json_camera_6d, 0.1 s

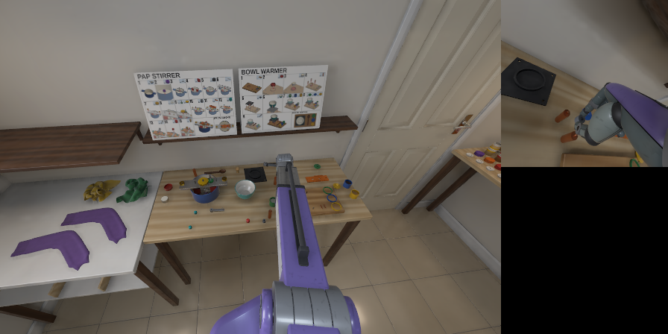R 167 42 1090, 0 73 69, 24 -67 71, 0, tips 16 36 122, 17 61 122, 7 32 73, -8 29 66, -17 31 58. Base. Camera 893, 0 -73 -69
{"arm": {"position": [0.167, 0.042, 1.090], "rotation": [-0.971, -0.163, 0.175, 0.239, -0.667, 0.705], "gripper": 0.000, "thumb": [0.016, 0.036, 0.122], "index": [0.017, 0.061, 0.122], "middle": [0.007, 0.032, 0.073], "ring": [-0.008, 0.029, 0.066], "little": [-0.017, 0.031, 0.058]}, "base": [0.000, 0.000, 0.000]}

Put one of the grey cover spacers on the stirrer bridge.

{"arm": {"position": [0.117, 0.038, 1.081], "rotation": [-0.971, -0.163, 0.175, 0.239, -0.666, 0.706], "gripper": 0.000, "thumb": [0.017, 0.043, 0.119], "index": [0.017, 0.055, 0.121], "middle": [0.007, 0.032, 0.073], "ring": [-0.009, 0.030, 0.064], "little": [-0.016, 0.031, 0.059]}, "base": [0.000, 0.000, 0.000]}
